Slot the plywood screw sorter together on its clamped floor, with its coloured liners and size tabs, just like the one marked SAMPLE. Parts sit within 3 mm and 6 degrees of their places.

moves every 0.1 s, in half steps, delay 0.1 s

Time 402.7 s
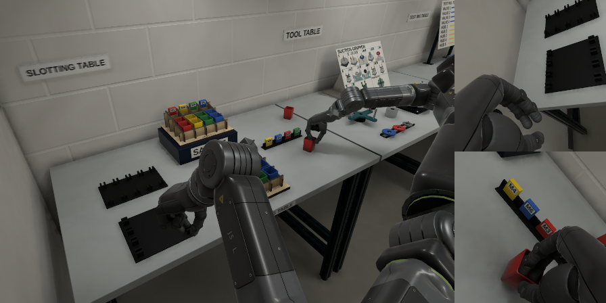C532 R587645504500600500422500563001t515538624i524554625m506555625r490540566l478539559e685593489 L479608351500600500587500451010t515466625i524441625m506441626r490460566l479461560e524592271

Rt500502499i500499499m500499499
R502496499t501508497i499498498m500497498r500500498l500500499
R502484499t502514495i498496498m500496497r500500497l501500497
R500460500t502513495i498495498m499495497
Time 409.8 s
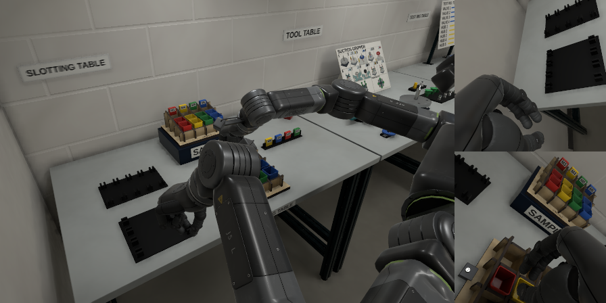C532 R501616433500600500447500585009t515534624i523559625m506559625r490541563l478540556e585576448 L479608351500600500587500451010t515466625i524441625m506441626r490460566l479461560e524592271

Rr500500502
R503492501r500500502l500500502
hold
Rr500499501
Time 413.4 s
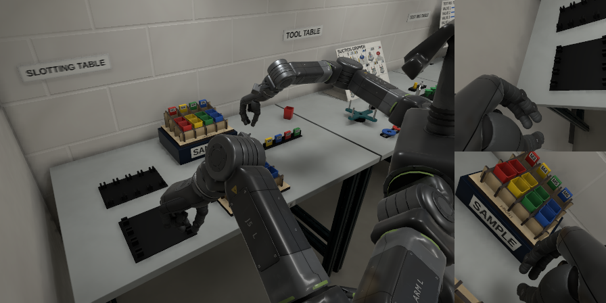C532 R522617490500600500426500567010t515534624i523559625m506560625r490540566l479539560e613580512 L480608353500600500593500464010t515466625i524441625m506441626r490460566l479461560e536592280

R564518599500494500500
R562518596500492500500
R564516599500492500500
R563518597500494500500
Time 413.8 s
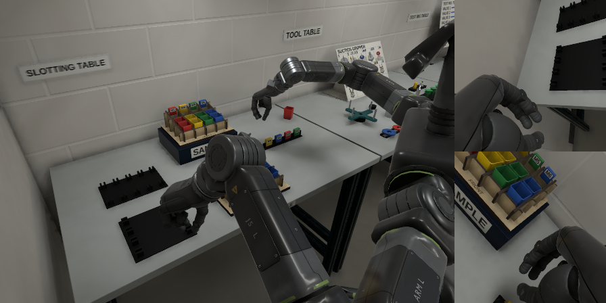C532 R536621513500600500422500563010t515534624i523559625m506560625r490540566l479539560e631585519 L480609353500600500593500464010t515466625i524441625m506441626r490460566l479461560e536592280

R564516599500494500500e581516512
R563516597500494500500e578512507
R564516599500494500500
R563518597500494500500
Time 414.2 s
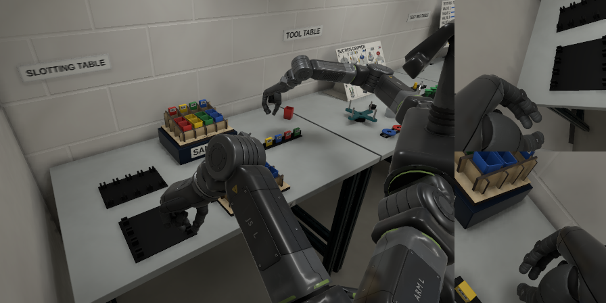C532 R547624530500600500420500560010t515534624i523559625m506560625r490540566l479539560e647589521 L480608353500600500593500464010t515466625i524441625m506441626r490460566l479461560e536592280

R561516598500494500500
R563516597500494500500
R563516597500494500500
R562518596501494502500
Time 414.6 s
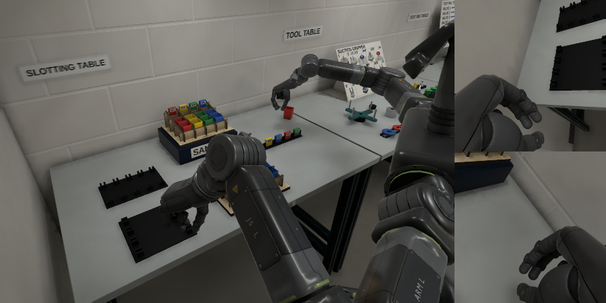C532 R561629553500600500417500556010t515534624i523559625m506560625r490540566l479539560e656592520 L480608353500600500593500464010t515466625i524441625m506441626r490460566l479461560e536592280

R560518597501494502500e522504498
R563518597500492500500e515502497
R561520594500494500500e504504500
R556526587500494500500
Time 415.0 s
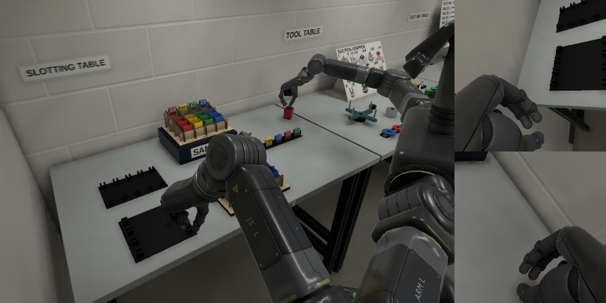C532 R572632570500600499415500552010t515534624i523559625m506560625r490540566l479539560e660593520 L480608353500600500593500464010t515466625i524441625m506441626r490460566l479461560e536592280

R541528567
R527526542502496499500
R512516518
hold
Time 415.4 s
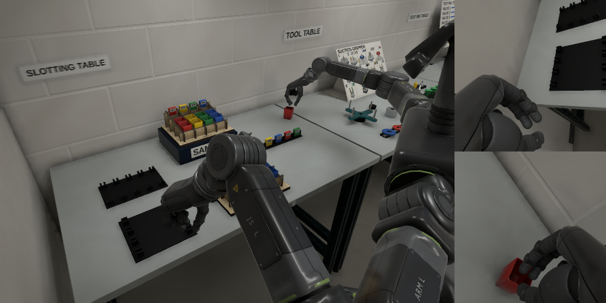C532 R579638582500600499413500550010t515534624i523559625m506560625r490540566l479539560e658595520 L480608353500600500593500464010t515466625i524441625m506441626r490460566l479461560e536592280

hold
hold
hold
hold
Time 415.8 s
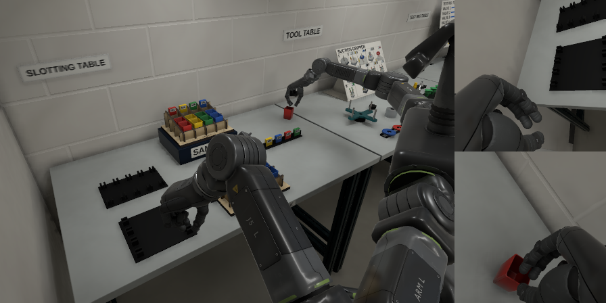C532 R579638583500600500413500550010t515534624i523559625m506560625r490540566l479539560e658595520 L480608353500600500593500464010t515466625i524441625m506441626r490460566l479461560e536592280

R499498498
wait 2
R498512497
R496526493501502502500
R498534494
R501532497
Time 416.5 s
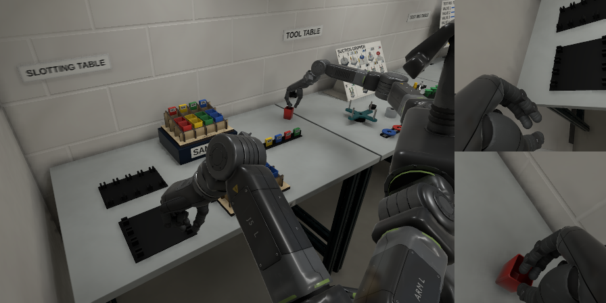C532 R579643582500600500414500550010t515534624i523559625m506560625r490540566l479539560e659597520 L480608353500600500593500464010t515466625i524441625m506441626r490460566l479461560e536592280

R502518499
hold
hold
Rt500503500i501498500m500497500
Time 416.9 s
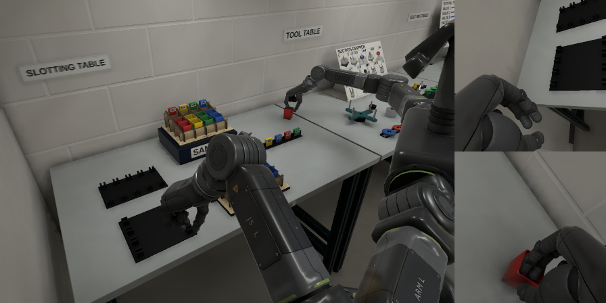C532 R579645582499600500414499551010t515534624i523559625m506560625r490540566l479539560e659597520 L480608353500600500593500464010t515466625i524441625m506441626r490460566l479461560e536592280

R500498500t500505500i501496500m500495500
Rm500495500
Rt500505500i500496500m500495500
Rt500504500i500496500m500495500
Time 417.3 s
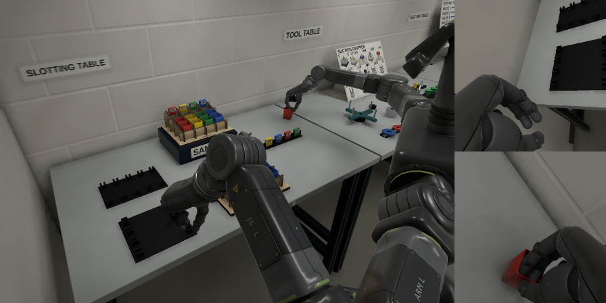C532 R579645582499600500414499551001t515539625i524555625m506554626r490540566l479539560e659597520 L480608353500600500593500464010t515466625i524441625m506441626r490460566l479461560e536592280

Rt500499500i500495500m500500499
Rt501505498i499499499m500498498
Rt501511496i498498498m500496497r500501498l500500498
Rt502517494i498497498m500493497r500500497
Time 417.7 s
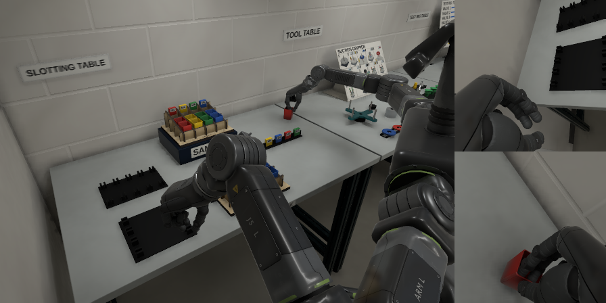C532 R579645582499600500414499551000t515539624i524554625m506554625r490540566l479539559e659597520 L480608353500600500593500464010t515466625i524441625m506441626r490460566l479461560e536592280

Ri499494498m499492497r500500497l501500497
Rr500500497
R502496499r500500497l501501497
R502492499r500500497
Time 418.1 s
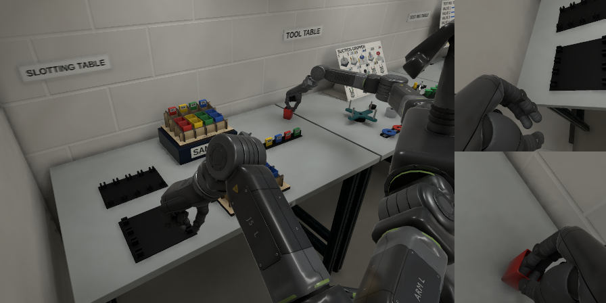C532 R579645582499600500414499551000t515540624i524554625m506553626r490540561l479540555e659597520 L480608353500600500593500464010t515466625i524441625m506441626r490460566l479461560e536592280

R502470499r500500497l500500498
R499448498t501514495r500500497l500500498
R495432489
R489430476500502500500
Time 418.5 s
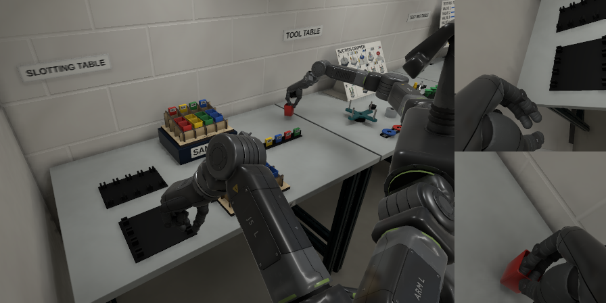C532 R578637581499600500414499551000t515540624i524554625m506553626r490540558l479540553e659595520 L480608353500600500593500464010t515466625i524441625m506441626r490460566l479461560e536592280

R480442454500504500500r500501498l500501498e512480497
R469460430500506500500e515484497
R459474407501508502500e521488496
R454480396501508502500r499502499l500501499
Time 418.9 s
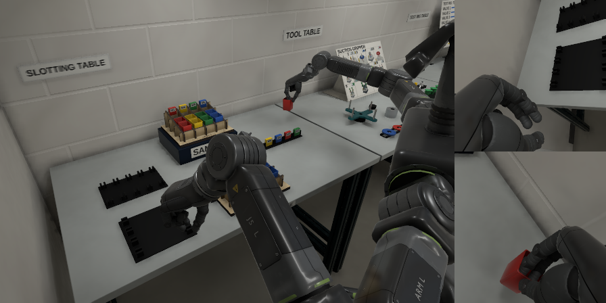C532 R572628568499600501416499554000t515540624i524554625m506553626r491541557l479541551e662592519 L480608353500600500593500464010t515466625i524441625m506441626r490460566l479461560e536592280

R452484393501508502500
R451486391501508502500
R450488389501510502500
R451488391499510503500
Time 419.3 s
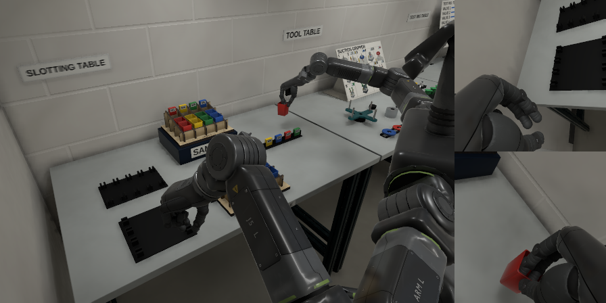C532 R563625547498600503419497559000t515540624i524554625m506553626r490542556l478542551e660591519 L480608353500600500593500464010t515466625i524441625m506441626r490460566l479461560e536592280

R451488391499510503500
R451488391500508500500e448482505
R451488391500508500500
R451486391501508502500
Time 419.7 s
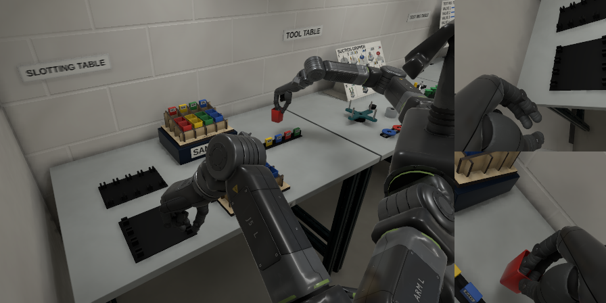C532 R552623525497600503423495564000t515540624i524554625m506553626r490542556l478542551e650588520 L480608353500600500593500464010t515466625i524441625m506441626r490460566l479461560e536591280

R451490391501510502500
R450488389501510502500e413478494
R452488393501510502500e405472485
R452486393501508502500
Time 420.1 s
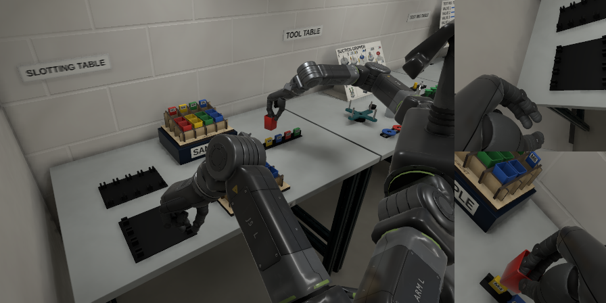C532 R542621503496600505428494569000t515540624i524554625m506553626r490542556l478542551e633585519 L480609353500600500593500464010t515466625i524441625m506441626r490460566l479461560e536592280

R451486391501508502500
R454488392501508502500
R454488392501508502500e392476451
R453486395501510502500e396474443
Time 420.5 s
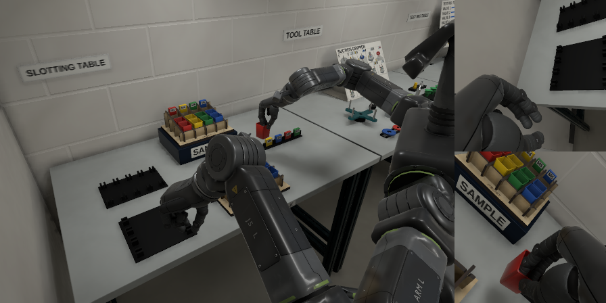C532 R532619480495600506432492573000t515540624i524554625m506553626r490542556l478542551e611580512 L480609353500600500593500464010t515466625i524441625m506441626r490460566l479461560e536592280

R452488393501510502500e396474431
R454488392501508502500e404464422
R454488392501508502500e412452412
R455484393501508502500e423442400
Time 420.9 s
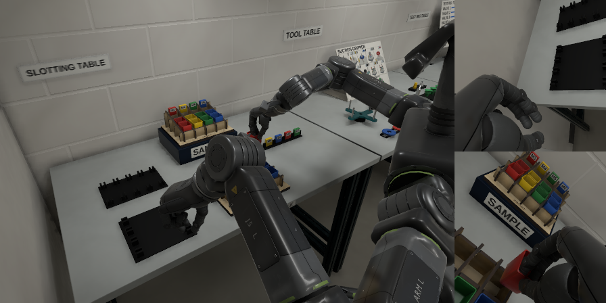C532 R522617458494600507437491577000t515540624i524554625m506553626r490542556l478542551e592573496 L479609353500600500593500464010t515466625i524441625m506441626r490460566l479461560e536592280

R454486392501510502500e427456395
R455488393502510503500e430484395
R455492393501508502500t500513495r500501500e430508393
R455498398501508502500e441510390
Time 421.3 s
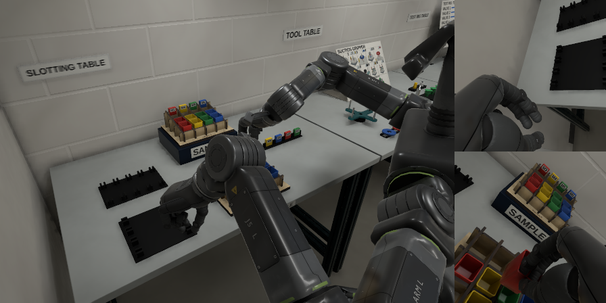C532 R511614434494599509443489582000t515540624i524554625m506553626r490543556l478542551e578568475 L480608353500600500593500464010t515466625i524441625m506441626r490460566l479461560e536591280

R463526414501506502500
R475552440501504502500
R489560472501502502500
R499552491
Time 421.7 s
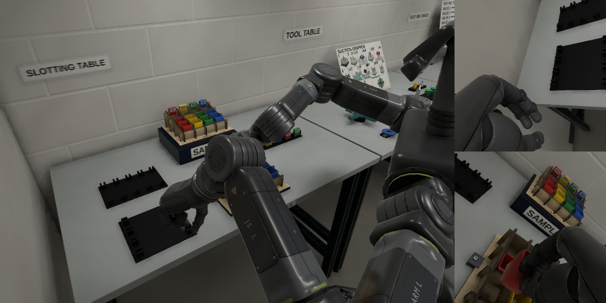C532 R506623423495599510446488583000t515540624i524554625m506553626r490543556l478542551e570574461 L479609353500600500593500464010t515466625i524441625m506441626r490460566l479461560e535592280

R503530501
hold
R503500501
hold
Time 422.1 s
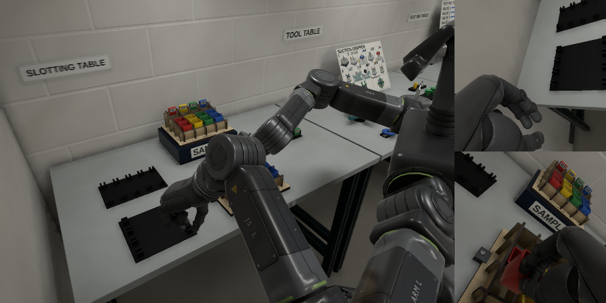C532 R506627423494599510446488583000t515540624i524554625m506553626r490543556l478542551e569576461 L480608353500600500593500464010t515466625i524441625m506441626r490460566l479461560e535592280

hold
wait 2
R505496504
hold
hold
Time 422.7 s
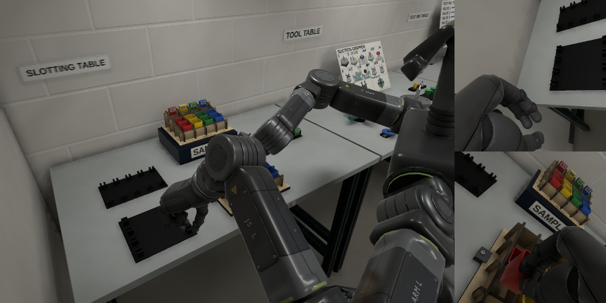C532 R506627423494599510446488583000t515540624i524554625m506553626r490543556l478542551e569576462 L480609353500600500593500464010t515466625i524441625m506441626r490460566l479461560e535592280

Ri498493497
hold
hold
R506506498
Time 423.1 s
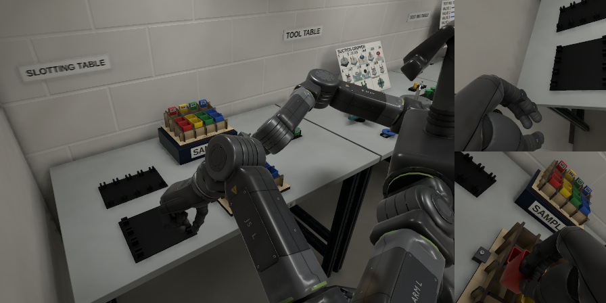C532 R506627423494599510446488583000t514540624i524553625m506553626r490543556l478542551e569576462 L480609353500600500593500464010t515466625i524441625m506441626r490460566l479461560e535592280

R508516497
R506524498499500498500
R501528502
R501534502
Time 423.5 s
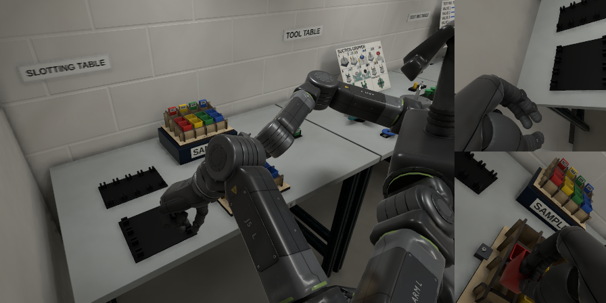C532 R507631423495599510446489583000t514540624i524553625m506553626r490543556l478542551e569579462 L480608353500600500593500464010t515466625i524441625m506441626r490460566l479461560e535592280

R502538503497500499500e496516498
R504536502492500495500
R502528503488500496500
R502526503487500494500
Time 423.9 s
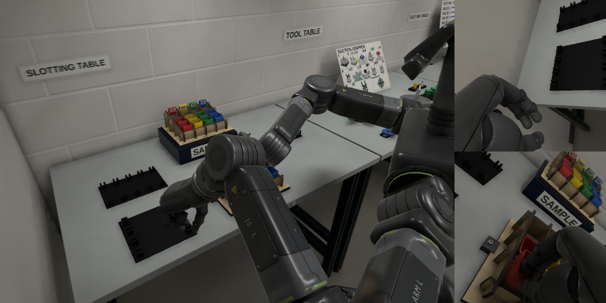C532 R507638423497600507446492584000t514540624i524553625m506553626r490543556l478542551e569582463 L480608353500600500593500464010t515466625i524441625m506441626r490460566l479461560e536591280

R502522503488500496500e499532513
R502512503492500495500
hold
hold
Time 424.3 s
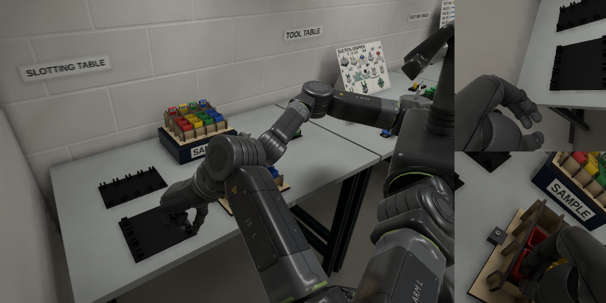C532 R507642423500600500445500584000t514540624i524553625m506553625r490543556l478542551e569587465 L480609353500600500593500464010t515466625i524441625m506441626r490460566l479461560e535592280

hold
Rt500510496i499496498m500495497
Rt500504499i500499499m500498499
Rt500499500i500501500m500501500
Rt500499500i500501500m500501500
Rt500498500i500502500m500502500
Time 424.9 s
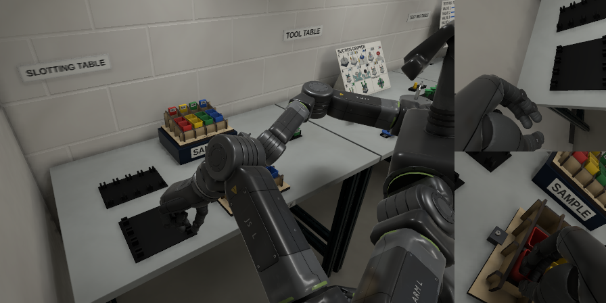C532 R507642423500600500445500584002t514538624i524555625m506555626r490543556l478542551e569587465 L480609353500600500593500464010t515466625i524441625m506441626r490460566l479461560e535592280

Rt500498500i500502500m500503500
Rt500497500i500503500m500503500
Rm500504500r500499502l500499501
Rr500500504l501498505
R503498501t501499500i500501501r500499504l500499504
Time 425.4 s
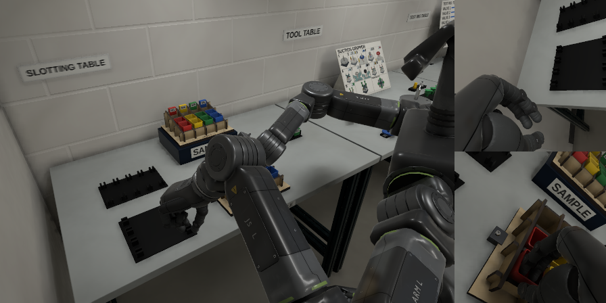C532 R507642423500600500445500584008t514535624i524558625m506559625r490543557l478541551e569587465 L480609353500600500593500464010t515466625i524441625m506441626r490460566l479461560e535592280

R503494501l501498504
R503474501r500497504l500499504
R504450502r500498505l501499504
R506426506r500498503
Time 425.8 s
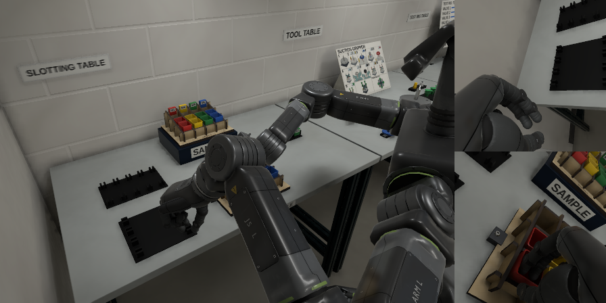C532 R507640423500600500445500584010t515534624i524559626m506560625r490540562l478539557e569584465 L480609353500600500593500464010t515466625i524441625m506441626r490460566l479461560e535592280

R510418512i500501500r500500502
R525436539e521460532
R540466569l500500501e535472565
R552490595r500500501e550468584
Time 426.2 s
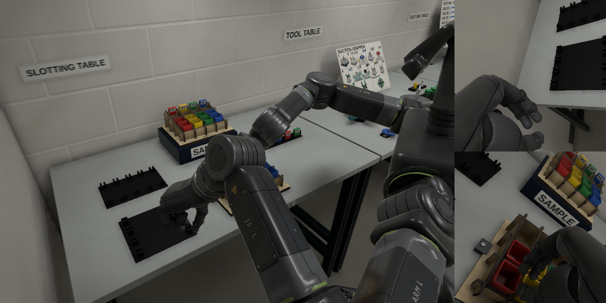C532 R511626431500600500445500584010t515534624i524559626m506560625r490540565l479539559e574577473 L480608353500600500593500464010t515466625i524441625m506441626r490460566l479461560e536591280

R558504601e558478589
R559506602e565486589
R557508599
R558510601
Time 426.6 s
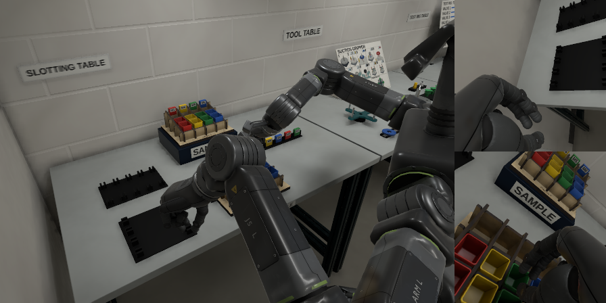C532 R521627449499600500445500584010t515534624i524560626m506560625r490540566l479539560e587574492 L480608353500600500593500464010t515466625i524441625m506441626r490460566l479461560e536591280

R558514601
R556512602e584508572
R556512602
R559510602
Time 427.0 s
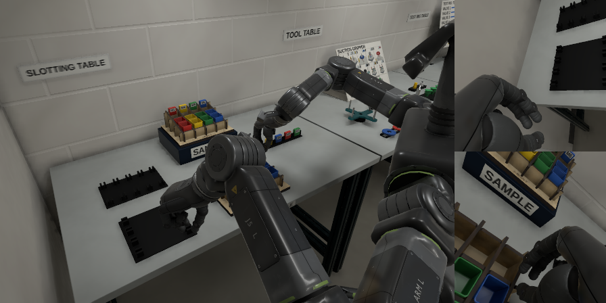C532 R532630469500600500445500584010t515534624i524560626m506560625r490540566l479539560e604577507 L480608353500600500593500464010t515466625i524441625m506441626r490460566l479461560e536591280

R560512600
R558512601
R557512603
R556510602
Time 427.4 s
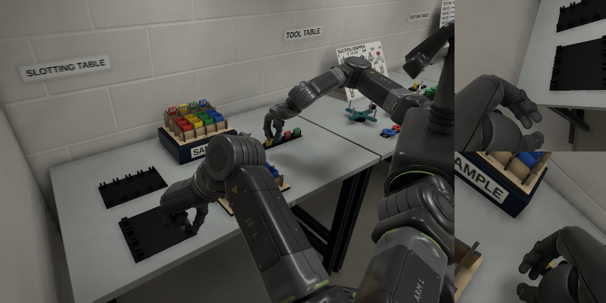C532 R544632490500600500445500584010t515534624i524560626m506560625r490540566l479539560e624582517 L480608353500600500593500464010t515466625i524441625m506441626r490460566l479461560e536591280

R558512601
R558512601
R557514599
R554516598e588518503
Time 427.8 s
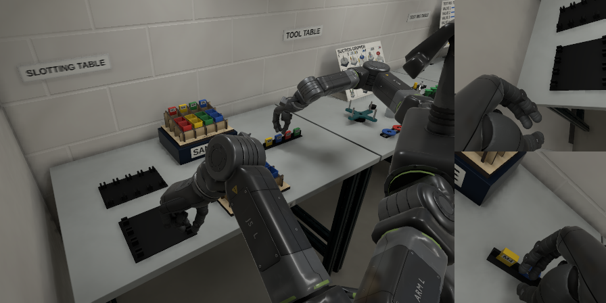C532 R555635510500600500445500584010t515534624i524560626m506560625r490540566l479539560e644587520 L480608353500600500593500464010t515466625i524441625m506441626r490460566l479461560e536591280

R553522592e580514498
R539526568
R524524541
R510518520
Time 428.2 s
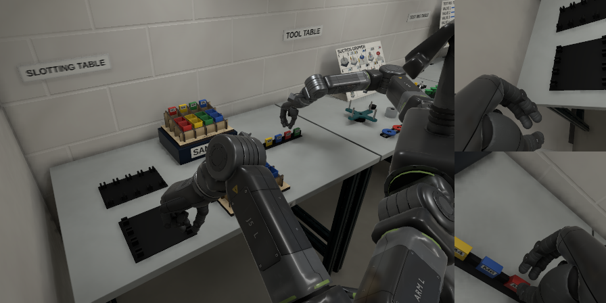C532 R564640526500600500445500584010t515534624i524560626m506560625r490540566l479539560e656590520 L480608353500600500593500464010t515466625i524441625m506441626r490460566l479461560e536592280

hold
hold
hold
hold
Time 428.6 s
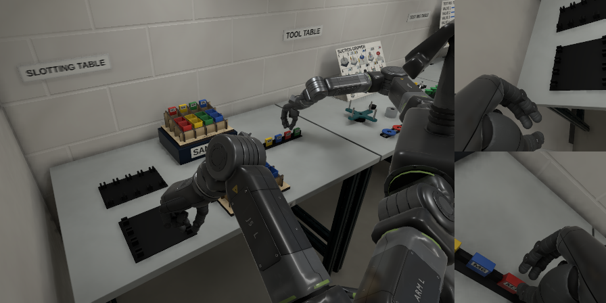C532 R565642528500600500445500584010t515534624i524560626m506560625r490540566l479539560e657590520 L480608353500600500593500464010t515466625i524441625m506441626r490460566l479461560e536592280

hold
R499498498
hold
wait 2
R500514500500498500500t500497500i500502500m501502500
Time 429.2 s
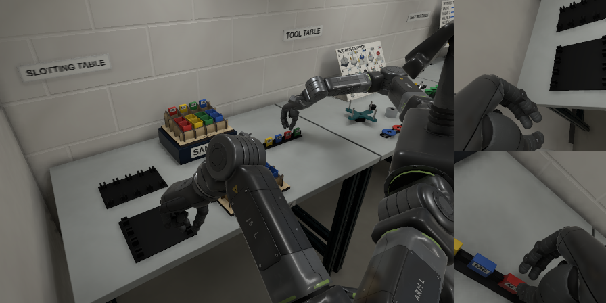C532 R564642528500600500445500584010t515534624i524560626m506560625r490540566l479539560e657590520 L480608353500600500593500464010t515466625i524441625m506441626r490460566l479461560e536592280

R500528500t500494500i500506500m501506500
R500536500
R500532500
R500520500i500501500
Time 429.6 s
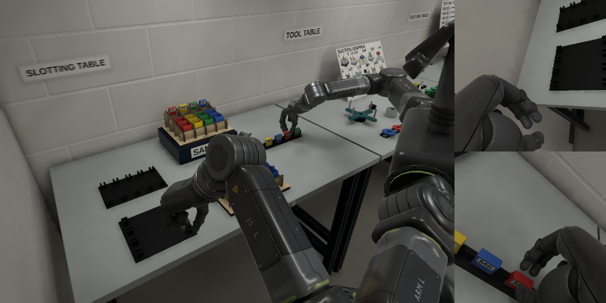C532 R564648528500600500445500583021t515529624i524565626m507565625r490540566l479539560e656592520 L480608353500600500593500464010t515466625i524441625m506441626r490460566l479461560e536592280

hold
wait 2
Rt500505500i500494500m500494500
hold
Rt500505500i500494500m500494500
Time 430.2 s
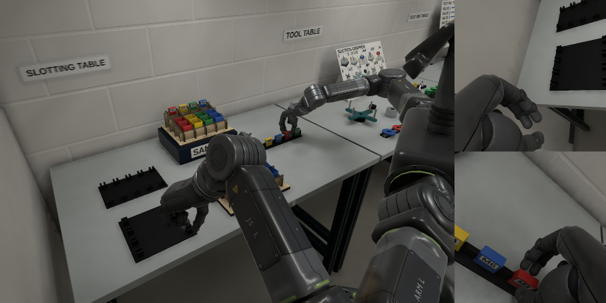C532 R564649528500600500445500583016t515531624i524562626m507563626r490540566l479539560e656592520 L480608353500600500593500464010t515466625i524441625m506441626r490460566l479461560e536592280

Rt500504500i500494500m500494500
Rt500504500i500494500m500494500
Rt500502499i499497499m499498499
Rt501508497i499496498m499497497r500501498l500501498
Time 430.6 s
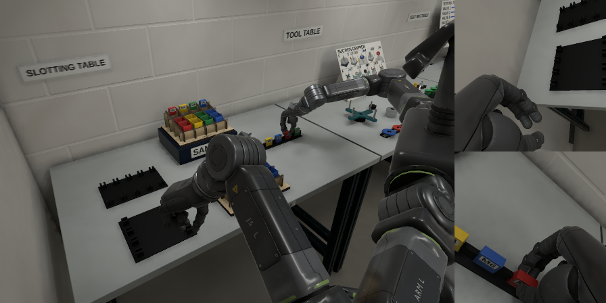C532 R564649528500600500445500583009t515533625i524558626m507558626r490540566l479539560e656592520 L480608353500600500593500464010t515466625i524441625m506441626r490460566l479461560e536592280

Rt501514495i498494497m499495496r500500497l501500497
Rt502515495i499493497m500494497r500500497l501500497
R502496499i499492497m500493497r500500497l501501497
R502482499r500500497l501501497
